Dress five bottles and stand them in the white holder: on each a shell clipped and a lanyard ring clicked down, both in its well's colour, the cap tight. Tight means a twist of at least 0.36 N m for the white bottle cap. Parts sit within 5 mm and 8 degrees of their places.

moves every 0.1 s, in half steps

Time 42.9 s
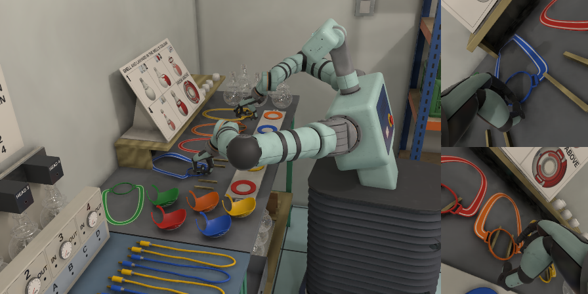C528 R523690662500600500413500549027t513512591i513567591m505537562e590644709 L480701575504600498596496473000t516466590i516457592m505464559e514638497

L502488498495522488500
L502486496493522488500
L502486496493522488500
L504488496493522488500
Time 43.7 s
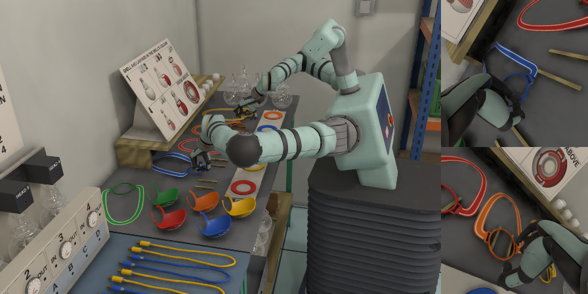C528 R522690662500600500413500549027t513512591i513567591m505537562e590644709 L480699574516598488585480451000t516466590i516457592m505464559e515636497

L504496496500502500500
hold
L504496498500500500500
hold
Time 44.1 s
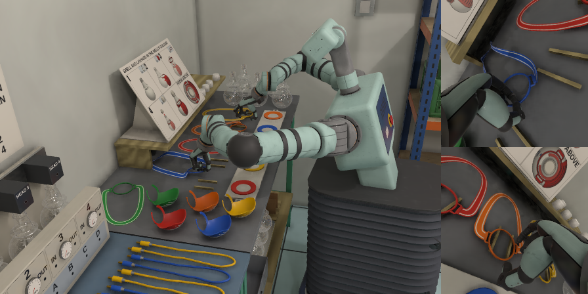C528 R523690662500600500413500549027t513512591i513567591m505537562e590643709 L480698574517598488584479450000t516467590i516457591m505464559e515636497

hold
L502498500
L504498500t500499500
L508498499
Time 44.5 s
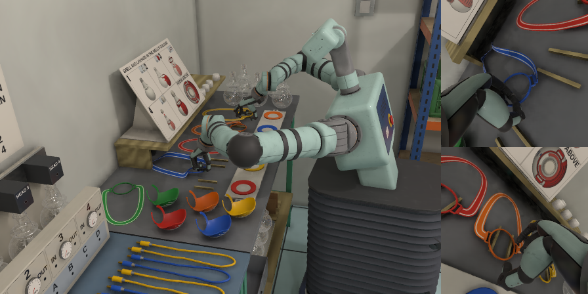C528 R523690662500600500413500549027t513512591i513567591m505537562e590644709 L481699574517598488584479450000t516467590i516457591m505464559e515636497

L512496497
L514496497
L514496497
L514496495
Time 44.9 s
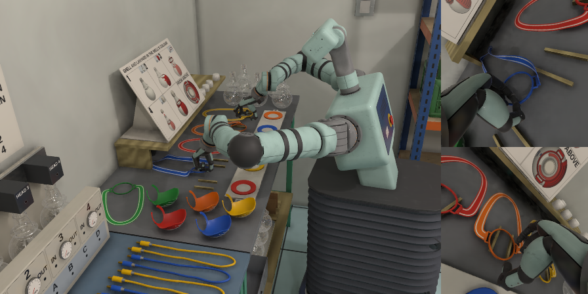C528 R522690662500600500413500549027t513512591i513567591m505537562e590644709 L483699573516598488584480450000t515467590i516457591m505464559e516636496

L514496495
L514498497
L516498497
L516496495i501506496
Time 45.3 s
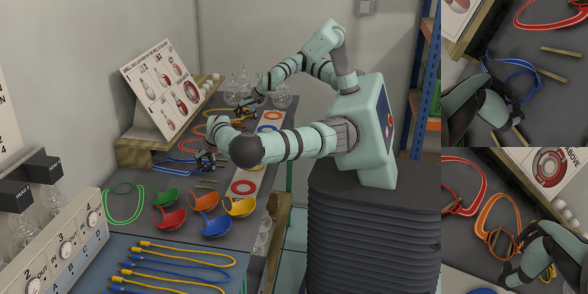C528 R522690662500600500413500549027t513512591i513567591m505537562e590644709 L485699573516598488584480450000t515467590i516456592m505464559e516635495

L516496495
L518496495
L518496495t500498498i501506497
L516496495
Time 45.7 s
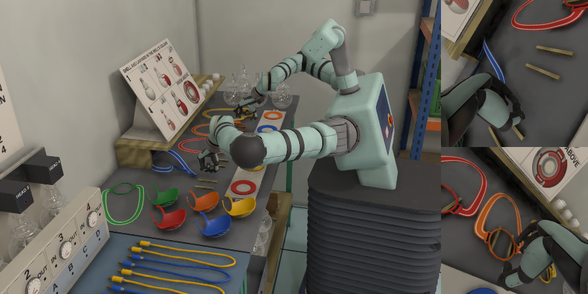C528 R523690662500600500413500549027t513512591i513567591m505537562e590643709 L488699572516598488584480450000t515467590i516458590m505464559e517635493

L512498497t500496498i501504499
L510498499i501504498
L512498499t500495498i501505498
L514496497t501494497i501506497m500499499
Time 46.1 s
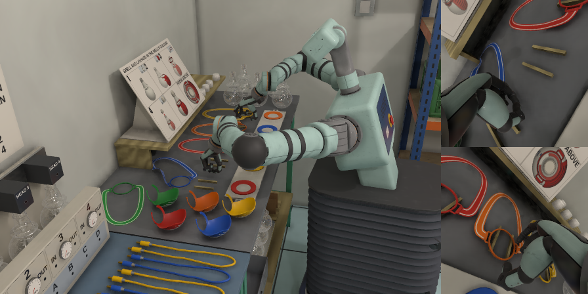C528 R522690662500600500413500549027t513512591i513567591m505537562e590644709 L490699571516598488584480450000t515467590i517458591m505464559e518635493

L512496497t501493497
L512496497t501492496i501506496
L512498497i501507496
L512498497t501491495i502507495
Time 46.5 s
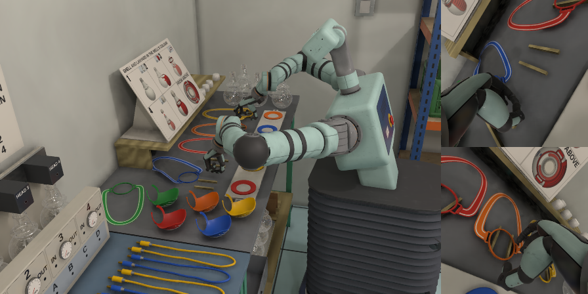C528 R523690662500600500413500549027t513512591i513567591m505537562e590644709 L493699570516598488584480450000t515467590i516459591m505463558e519634492

L512496497t501490495i501508495m500500499
L512496497t501490494i501508494
L512496497t502489494i502509494
L512496497i502510493
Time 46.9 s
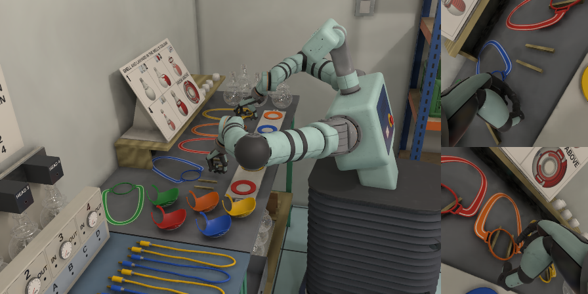C528 R523690662500600500413500549027t513512591i513567591m505537562e590644709 L495699570516598488584480450000t515466590i517459591m505463557e519634491

L510496497t502488493m500500499
L506498498i502511492
Lt502487492
hold
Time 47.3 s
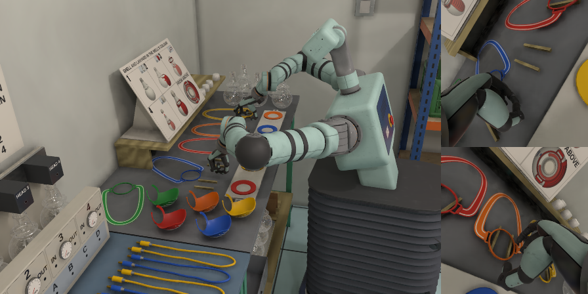C528 R523690662500600500413500549027t513512591i513567591m505537562e590644709 L496699569516598488584480450000t514466590i517459591m505463556e520634490

L502496500t503486491i503512491m500500499
L494492502t502487492i502510492
L476482502t501495496i500502496m500500502
L466478504500496502500t500505500i499491500m500500505
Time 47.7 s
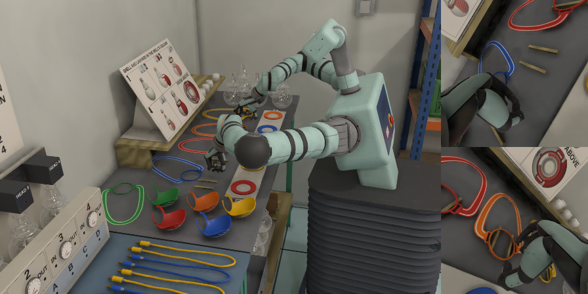C528 R523690662500600500413500549027t513512591i513567591m505537562e590644709 L492697570516598488584480451000t514466590i516458590m505463557e519634491

L466484504502488506500t500510501i498487501m500500504
L468490502505480510500m500499503
L470492502507474512500t500507501m500500502
L472494502505472514500
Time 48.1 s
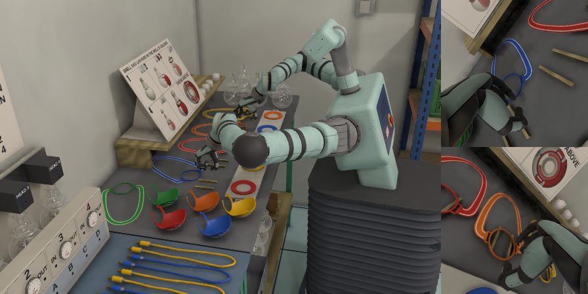C528 R523690662500600500413500549027t513512591i513567591m505537562e590644709 L484695570511599493593488465008t514475591i515446592m505463561e518634492

L472494502505472514500e489498515
L470494502505472514500m500500501
L472496502505472514500
L478496501505478512500
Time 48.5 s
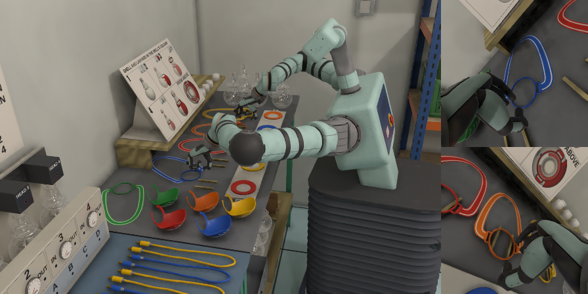C528 R523690662500600500413500549027t513512591i513567591m505537562e590644709 L477695571502600499599498485009t514476591i514445592m505463562e516634496

L490496501
hold
hold
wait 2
L504514500500488500500
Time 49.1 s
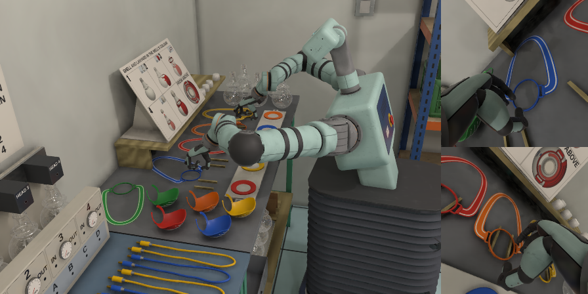C528 R523690662500600500413500549027t513512591i513567591m505537562e590643709 L476695571500600500599500487009t514476591i514445592m505463562e516634496

L506530502500476500500
L506532504500478500500
L504526502500486500500
L504518500500492500500
